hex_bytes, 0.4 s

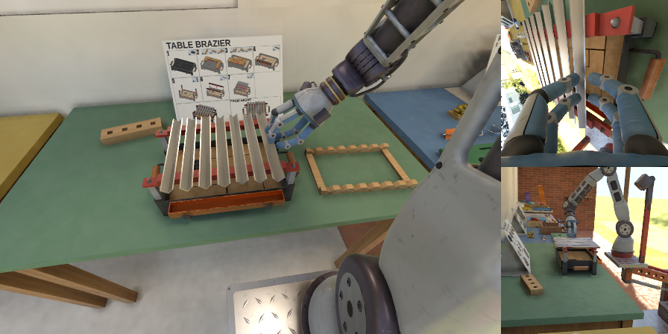R 64 339 394, -70 71 -9, 70 71 10, 11, tips 18 -14 146, 18 13 147, -18 13 146, -18 -13 147. Base. Camera 503, 0 76 65, 100 0 0

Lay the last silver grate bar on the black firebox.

7EB81961B7727F6810D878007B88018008497FF8008428008007B77FF800800800
